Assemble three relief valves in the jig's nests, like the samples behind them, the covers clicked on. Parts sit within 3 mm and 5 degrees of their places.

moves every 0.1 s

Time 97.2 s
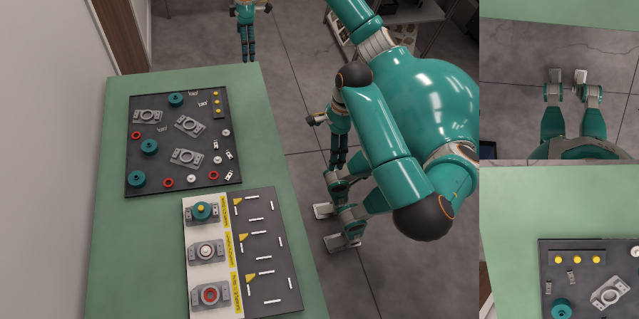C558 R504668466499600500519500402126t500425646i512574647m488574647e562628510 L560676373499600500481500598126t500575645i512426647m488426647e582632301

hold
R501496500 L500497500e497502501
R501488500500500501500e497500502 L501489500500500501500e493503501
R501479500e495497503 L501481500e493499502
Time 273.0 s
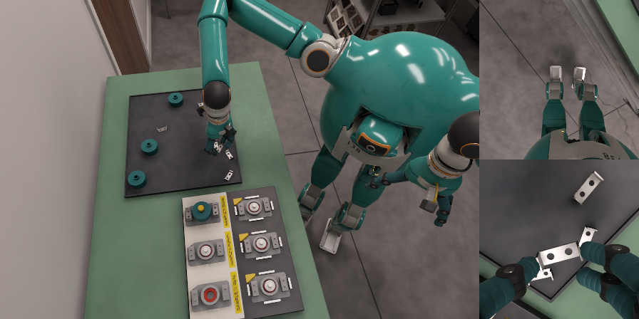C558 R487707385500600500560500580030t500476646i512525647m488522646e487624459 L588653319499600500413499549126t500575645i512426647m488426647e653622293

R517502452500483500500
R518503451500483500500
R519504451500482500500
R519505451500482500500
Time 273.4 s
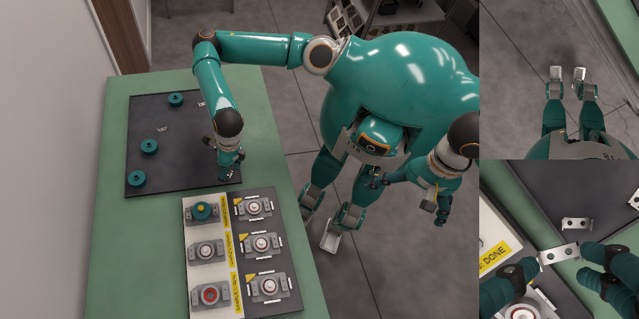C558 R495708364500600500537500593030t500476646i512525647m488522646e478650440 L588653319499600500413500549126t500575645i512426647m488426647e653622293

R518506452500482500500
R517508455500482500500
R516510461499483500500
R512511471499487500500
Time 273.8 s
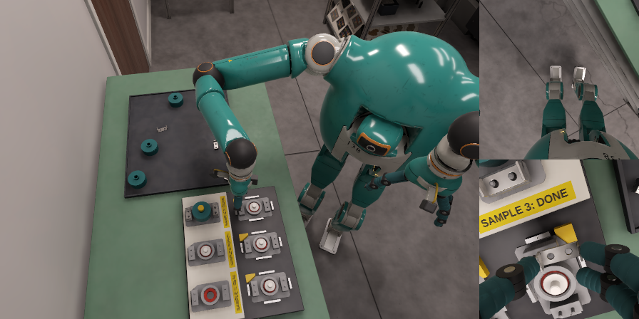C558 R503712345500600500511500599030t500476646i512525647m488522646e478661417 L588653319499600500413500549126t500575645i512426647m488426647e653622293

R507510481500491500500
R503506491
hold
R500500500499500500500
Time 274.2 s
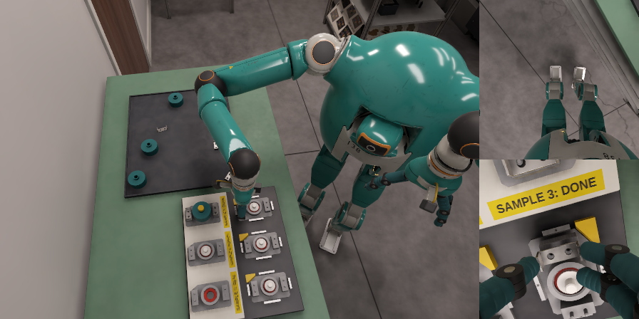C558 R504714342500600500506500600030t500476646i512525647m488522646e480664412 L588653319499600500413499549126t500575645i512426647m488426647e653622293

hold
hold
R501501500
R502502501
R502503501
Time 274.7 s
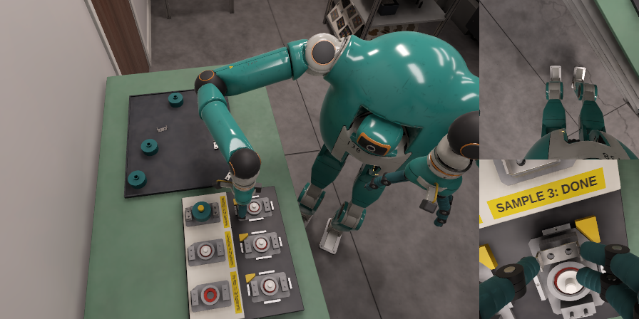C558 R504714342500600499506501600030t500476646i512525647m488522646e480664412 L588653319499600500413499549126t500575645i512426647m488426647e653622293

R500504500
R500504499
R500504500
R500505500
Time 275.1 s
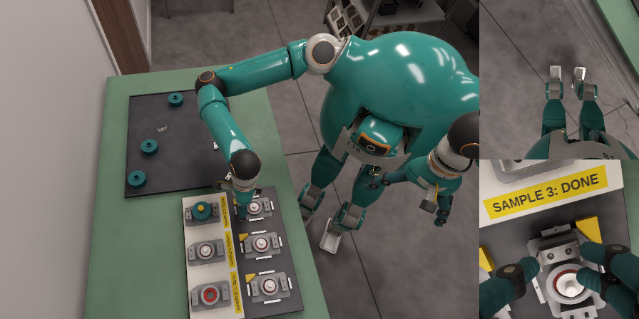C558 R504716342500600499506500600030t500476646i512525647m488522646e480665412 L588653319499600500413499549126t500575645i512426647m488426647e653622293

R500505500500500501500
hold
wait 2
Rt500501500i500498500
R500501500t500501500i500499500
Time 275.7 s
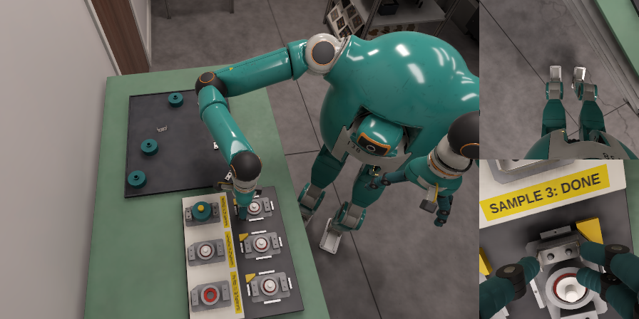C558 R504717342500600499506501600031t500475646i512525647m488522646e480665412 L588653319499600500413499549126t500575645i512426647m488426647e653622293

Rt500498500i500502500m500502500
R500499500t500497500i500503500m500503500
R500494500t500495500i500504500m500505500
R499488502
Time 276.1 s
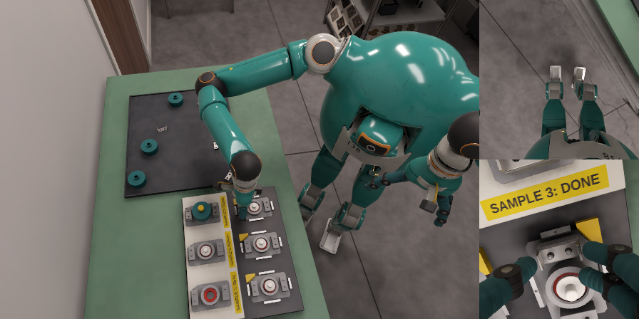C558 R504717342500600499506501600036t500473646i512527647m488524646e480665412 L588653319499600500413499549126t500575645i512426647m488426647e653622293

R496484510500502500500m500504501
R493483521500504500500
R489486534500506500500m500502501
R485489544500509500500
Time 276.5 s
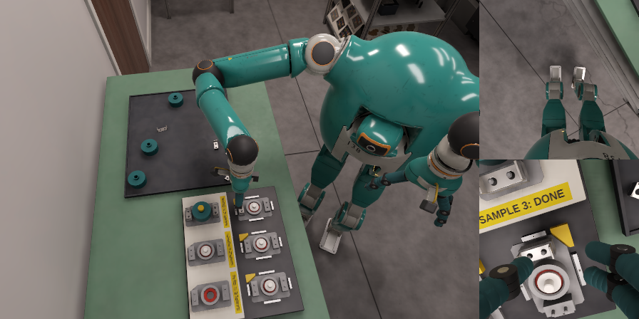C558 R501710350499600499511501599041t500470646i512529647m488528647e478660421 L588653319499600500413499549126t500575645i512426647m488426647e653622293

R483492548500510499500m500501500
R483494548501510499500
R484496549501511500500
R484497548500511500500
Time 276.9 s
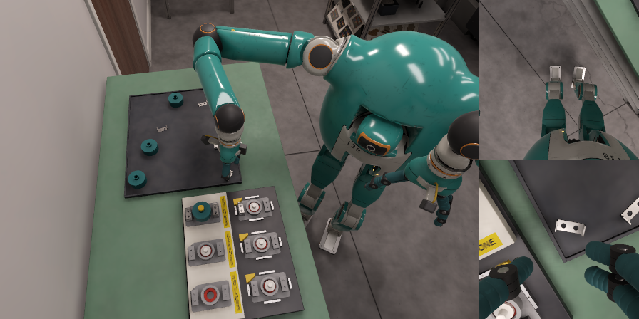C558 R494707372500600500527501596042t500470646i512529647m488529647e479646445 L588653319499600500413499549126t500575645i512426647m488426647e653622293

R484497548500510500500
R484498548500510500500
R484499548500510499500e538428522
R483499548501510499500e538440514
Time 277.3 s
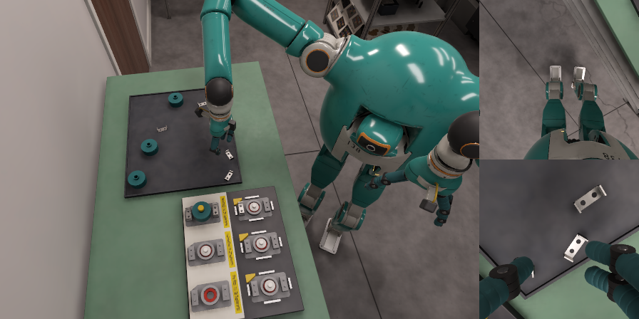C558 R486706393500600500542500591042t500470646i512529647m488529647e492616461 L588653319499600500413499549126t500575645i512426647m488426647e653622293

R483499548500511500500e536454510
R483501548500511500500
R483501549500510500500
R484502548500510500500
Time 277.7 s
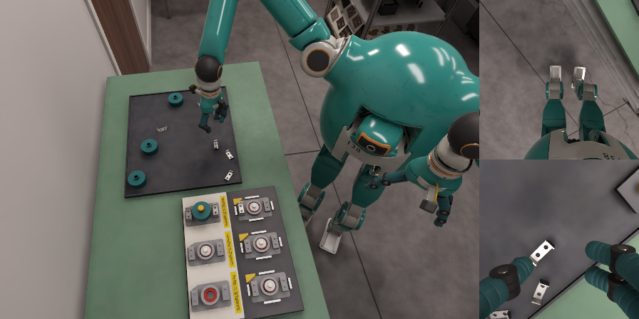C558 R478706415500600499556501583042t500470646i512529647m488529647e506599465 L588653319499600500413499549126t500575645i512426647m488426647e653622293

R484503548500511500500
R484504547500511500500
R483506548501510500500
R483507547501510500500
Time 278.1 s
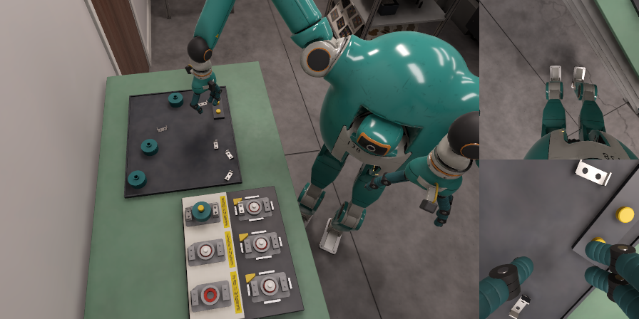C558 R471708436499600500569501572042t500470646i512529647m488529647e512596469 L588653319499600500413499549126t500575645i512426647m488426647e653622293

R485509544500510499500
R487511539500510500500
R490512528500508500500
R494511518501505500500
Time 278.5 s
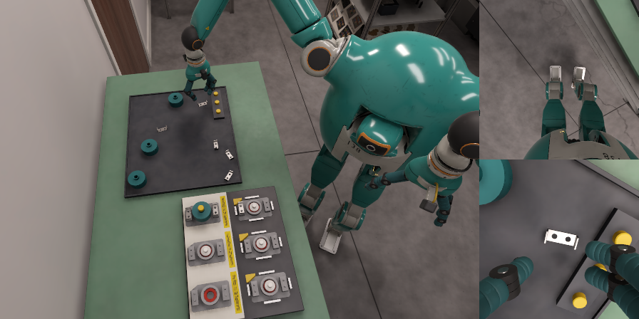C558 R465713453500600499579500561042t500470646i512529647m488529647e512599471 L588653319499600500413499549126t500575645i512426647m488426647e653622293

R497507509501503500500
hold
hold
hold
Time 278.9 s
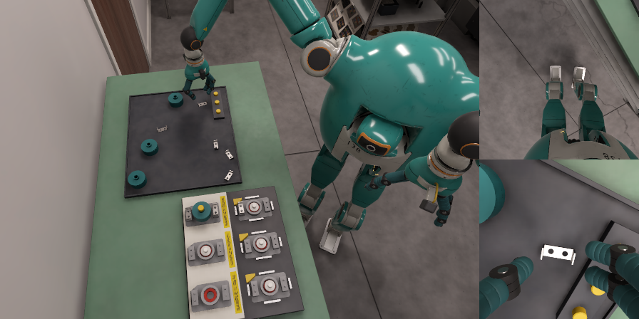C558 R464715455500600500581500559042t500470646i512529647m488529647e511599471 L588653319499600500413499549126t500575645i512426647m488426647e653622293

R500508499
R499516499500499500500
R499517500
R500513500
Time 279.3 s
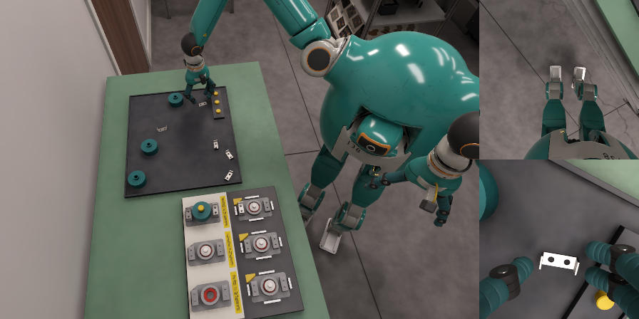C558 R464721455500600500580500560042t500470646i512529647m488529647e507602471 L588653319499600500413499549126t500575645i512426647m488426647e653622293

R500509500
R500505500
R498502500
R496500499
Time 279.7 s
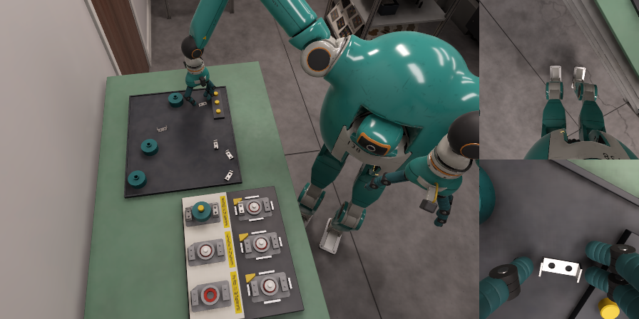C558 R463723455500600500580500560042t500470646i512529647m488529647e505604470 L588653319499600500413499549126t500575645i512426647m488426647e653622293

R496500498
R497500498
R498502499
R499504499
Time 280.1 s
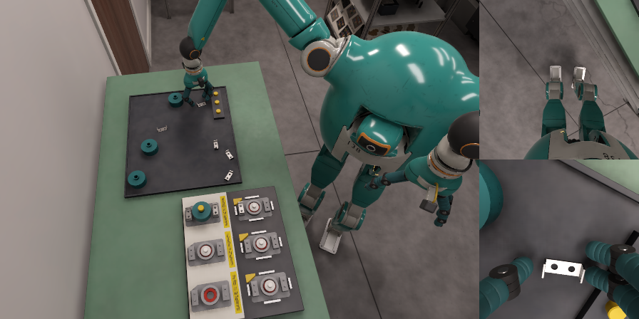C558 R462723454500600500580500560042t500470646i512529647m488529647e505604470 L588653319499600500413499549126t500575645i512426647m488426647e653622293

R500504500
hold
hold
hold
R501499501t500506500i500494500m500495500
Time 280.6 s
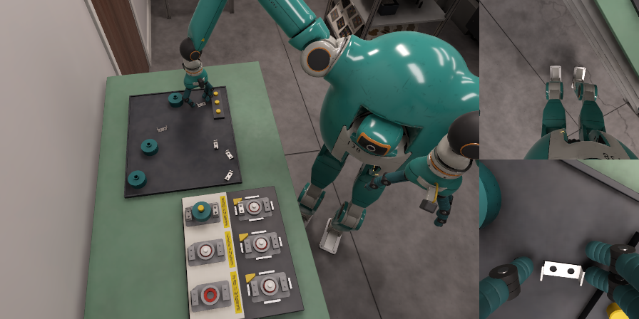C558 R462724454500600500580500560042t500470646i512529647m488529647e504605470 L588653319499600500413499549126t500575645i512426647m488426647e653622293

R502499501
Rt500506500m500495500
R501500500t500505500i500494500m500495500
Rt500503499i500498499m500498499
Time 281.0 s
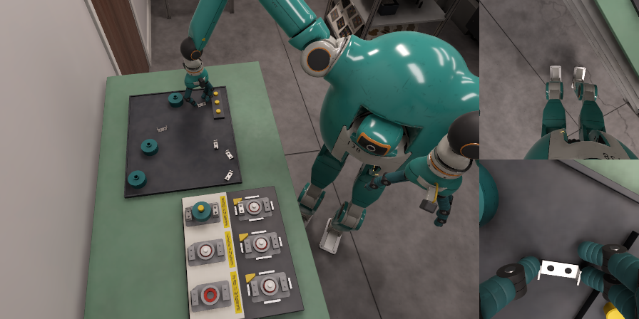C558 R463724455500600500580500560030t500476646i512522647m488525647e504604470 L588653319499600500413499549126t500575645i512426647m488426647e653622293

hold
hold
hold
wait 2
R500497500
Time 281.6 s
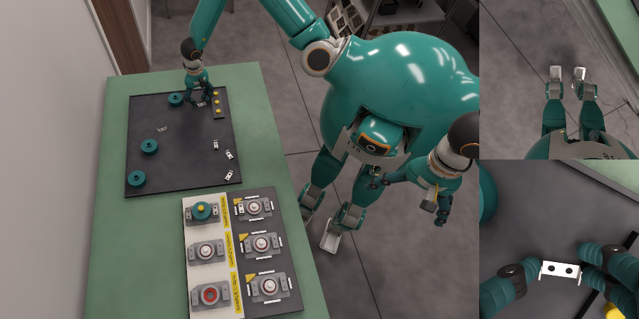C558 R463723455500600500580500560030t500476645i512522646m488526646e504604470 L588653319499600500413499549126t500575645i512426647m488426647e653622293

R500492500
R500488500
R500485500e510494505
R500483500
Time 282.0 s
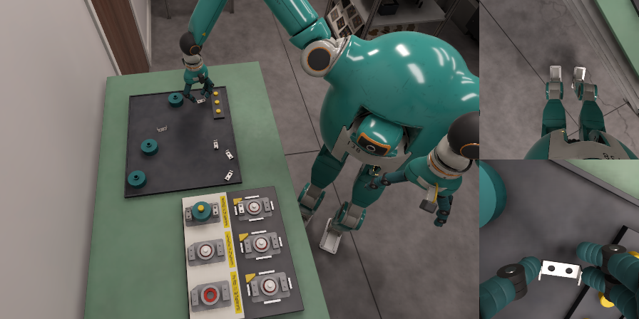C558 R463718455500600500580500560030t500476645i512522646m488526646e507602471 L588653319499600500413499549126t500575645i512426647m488426647e653622293

R501485500
R500491500
hold
hold
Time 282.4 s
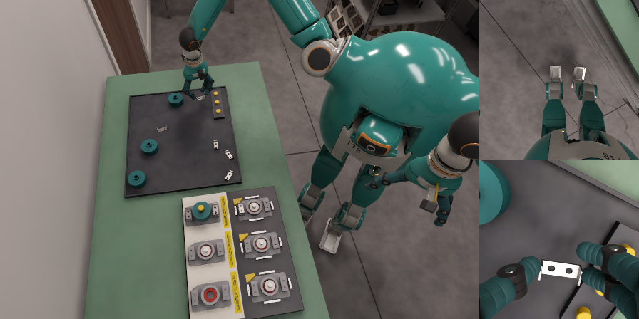C558 R463715455500600500580500560030t500476645i512522646m488526646e510600472 L588653319499600500413499549126t500575645i512426647m488426647e653622293

hold
R503494491500498500500
R506489480500494500500
R510488467500491500500
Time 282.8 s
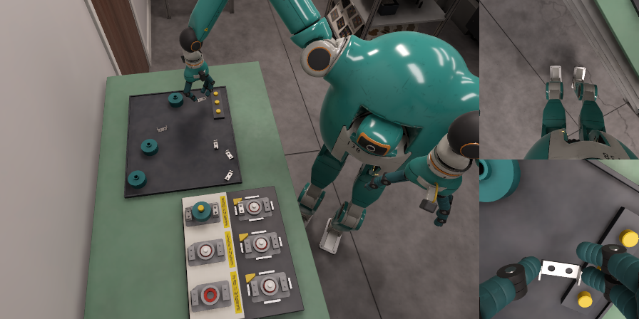C558 R465711449500600500576500565030t500476645i512522646m488526646e511599471 L588653319499600500413499549126t500575645i512426647m488426647e653622293

R513489456500488500500
R514491452500487500500
R514493450500487500500
R515495449500487500500
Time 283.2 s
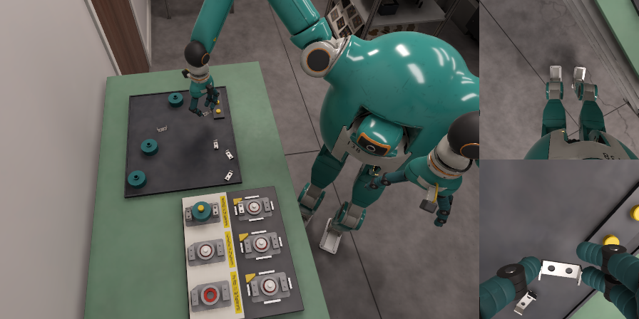C558 R471708427500600500562500578030t500476645i512522646m488526646e509598467 L588653319499600500413500549126t500575645i512426647m488426647e653622293

R515496449500487500500e483513495
R514497450500487500500
R514497449499487500500
R515498449499487500500
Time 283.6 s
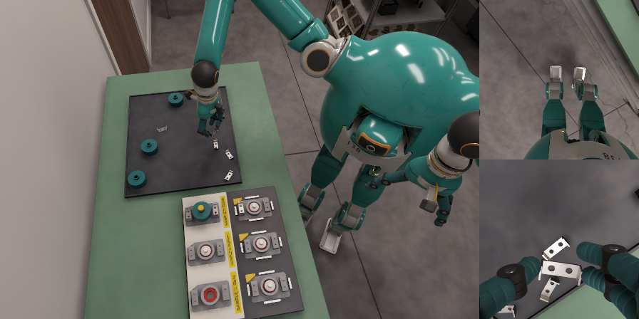C558 R478706404500600500545500589030t500476645i512522646m488526646e500605464 L588653319499600500413499549126t500575645i512426647m488426647e653622293

R514499449500486500500
R514499449500486500500
R514500449499487500500
R514500449499487500500
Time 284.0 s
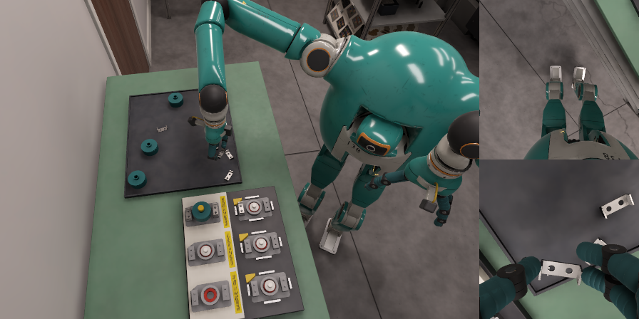C558 R485706382500600499525500597030t500476645i512522646m488526646e485629457 L588653319499600500413499549126t500575645i512426647m488426647e653622293

R514501449500487500500e476561456
R515501448500487500500e483550449
R516501448500487500500e490540444
R516504450500487500500
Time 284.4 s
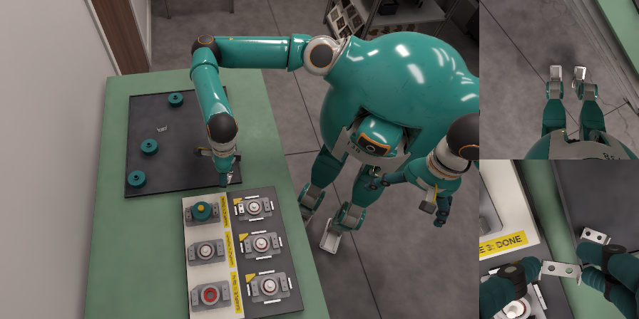C558 R492707359501600500505500600030t500476645i512522646m488526646e477652435 L588653319499600500413500549126t500575645i512426647m488426647e653623292

R515500448499487501500
R516504449500487500500
R516505449500486500500
R515505449500486500500
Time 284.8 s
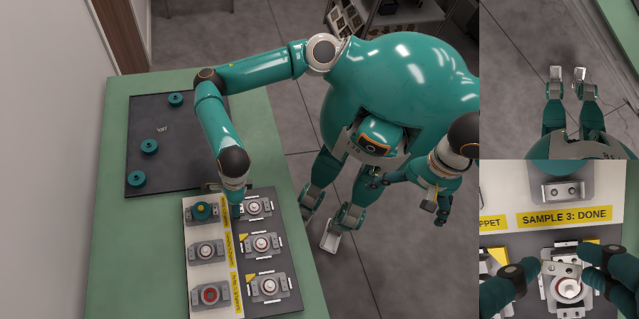C558 R499708336500600500484500599030t500476645i512522646m488526646e479661411 L588653319499600500413500549126t500575645i512426647m488426647e653622293

R515506450500487500500
R514508453499487500500
R513509458499487500500
R510510468499490500500
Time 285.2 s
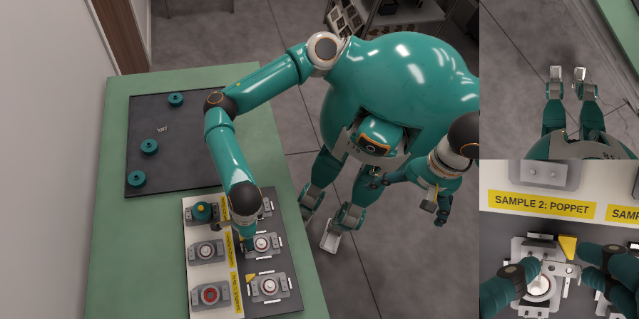C558 R505712316500600500465500594030t500476645i512522646m488526646e487663390 L588653319499600500413500549126t500575645i512426647m488426647e653622293

R506510479499493500500
R502507490
hold
hold
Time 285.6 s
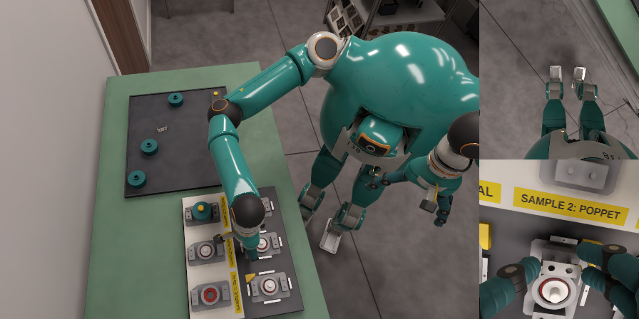C558 R506714313500600500461500592030t500476645i512522646m488526646e490664385 L588653319499600500413499549126t500575645i512426647m488426647e653622293

hold
R499501500
R498502500
R499503500500499501500
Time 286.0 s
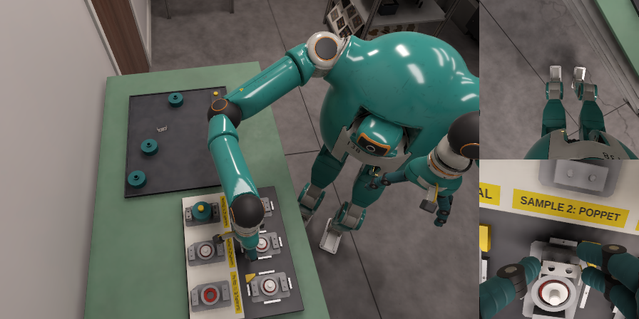C558 R505715312500600500461500592030t500476645i512522646m488526646e490664386 L588653319499600500413499549126t500575645i512426647m488426647e653622293

R500504500
R500504500500500500500
R500505500
R500505500
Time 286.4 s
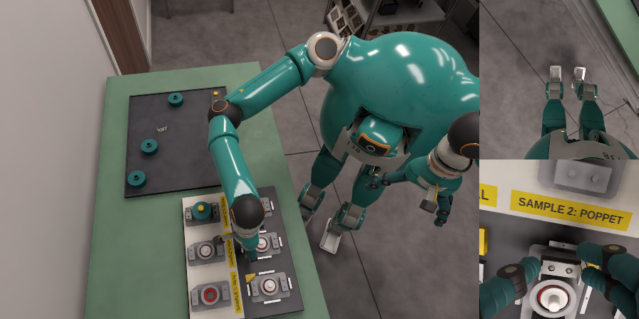C558 R505717312500600500461500592030t500476645i512522646m488526646e490665386 L588653319499600500413499549126t500575645i512426647m488426647e653622293

R500504500
R500502500
R500501500
hold
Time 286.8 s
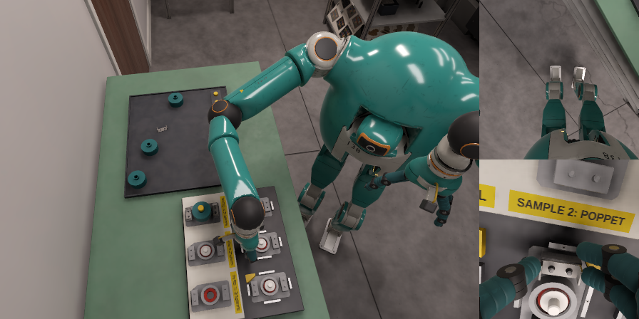C558 R505717312500600500461500592030t500476645i512522646m488526646e491666386 L588653319499600500413499549126t500575645i512426647m488426647e653622293

hold
R500501500t500501500m500498500
Rt500501500m500499500
Rt500498500i500502500m500502500
R500499500t500497500i500503500m500503500
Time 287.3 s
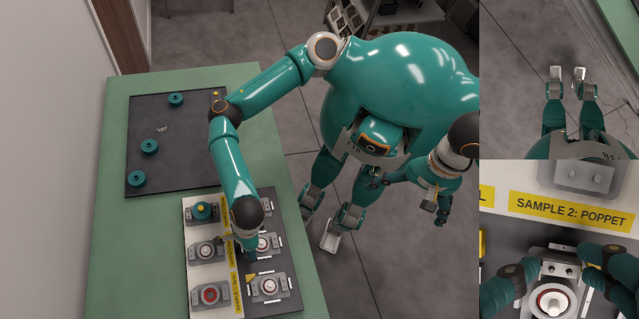C558 R505718312500600500461500592031t500476646i512522646m488526647e491666386 L588653319499600500413499549126t500575645i512426647m488426647e653622293

R500494500t500495500i500505500m500504500
R499487501t500495500
R493479507500503500500i500504500m500501500
R486475515500507500500
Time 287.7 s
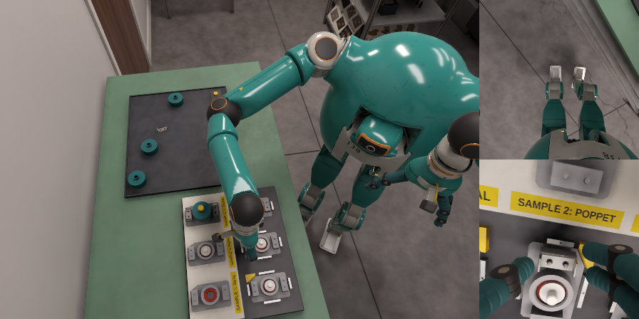C558 R504712314500600500463500593041t500471646i512527646m488529647e489663387 L588653319499600500413499549126t500575645i512426647m488426647e653622293

R477476525500511500500
R469480533501515500500e482484533
R465485538500517500500i500501501e482481539
R466489539500518500500e485484542
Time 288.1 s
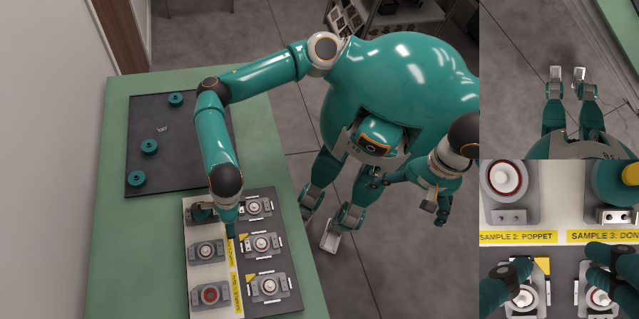C558 R491703327499600499483500599042t500470646i512529646m488529647e482656401 L588653319499600500413499549126t500575645i512426647m488426647e653622293

R466491540500517499500
R466493541500517499500
R467495541501517500500
R468496542501517500500
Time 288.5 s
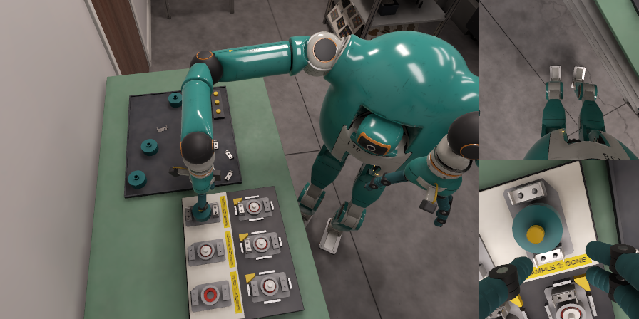C558 R476700345500600500510500600042t500470646i512529647m488529647e477651419 L588653319499600500413499549126t500575645i512426647m488426647e654622293

R469497543500517500500
R469498543500518500500
R470499544500517500500
R471500544500517500500
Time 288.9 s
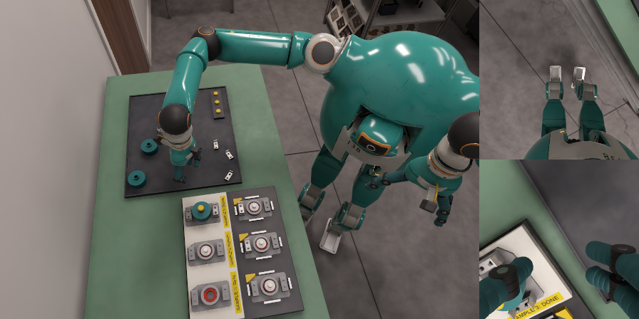C558 R462699364500600499536500593042t500470646i512529647m488529647e477644438 L588653319499600500413499549126t500575645i512426647m488426647e654622293

R472501545501517500500
R472502545501517500500
R473504545500517500500
R474505546500517500500
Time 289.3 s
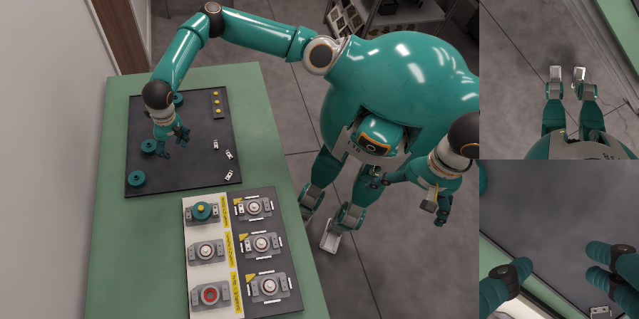C558 R450700384500600500559500580042t500470646i512529647m488529647e481635452 L588653319499600500413499549126t500575645i512426647m488426647e654622293

R475506547500518500500
R477508546500517500500
R477511546500517500500
R478513545500517500500
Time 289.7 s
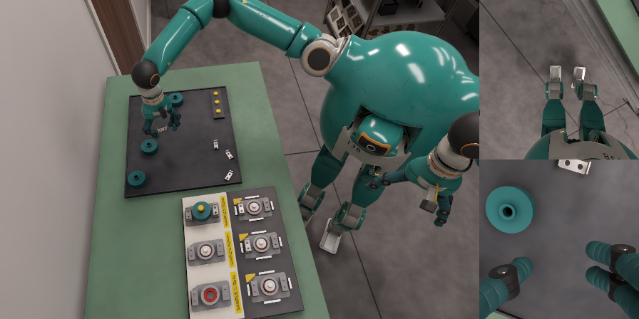C558 R439704405500600500579500562042t500470646i512529647m488529647e486626459 L588653319499600500413499549126t500575645i512426647m488426647e654622293

R481516542500517500500
R484519537500517500500
R488520526501513501500
R493517515501509501500
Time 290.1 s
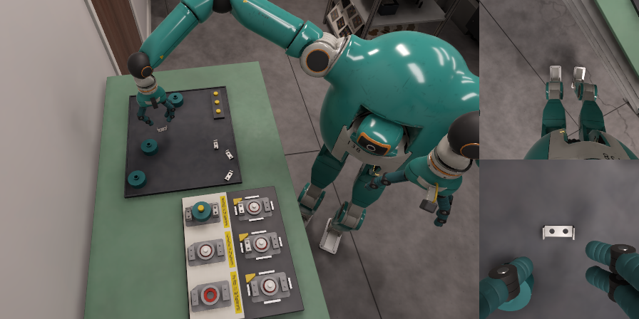C558 R431712421500600500591500541042t500470646i512529647m488529647e488624461 L588653319499600500413499549126t500575645i512426647m488426647e654622293

R498510506
R500503502500501500500
hold
hold
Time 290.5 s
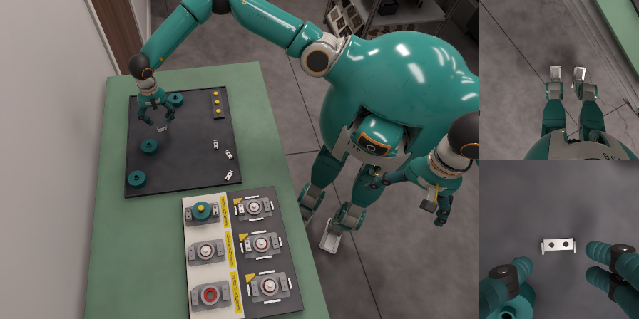C558 R431714423500600500593500538042t500470646i512529647m488529647e487625461 L588653319499600500413499549126t500575645i512426647m488426647e653622293

R499508499
R499516499
R499521499
R499520499
